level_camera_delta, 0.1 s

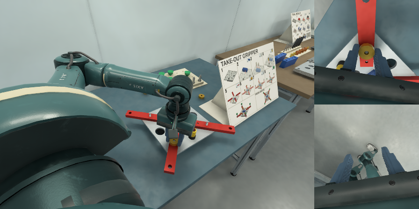R 485 357 -226, 0 100 0, -5 0 -100, 60. L 58 433 326, 0 100 0, -90 0 44, 31. Base. Head 50 40. Camera 523, 0 64 77, 100 0 0

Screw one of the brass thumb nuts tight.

R500500500 L500500500500519500470 B500500500
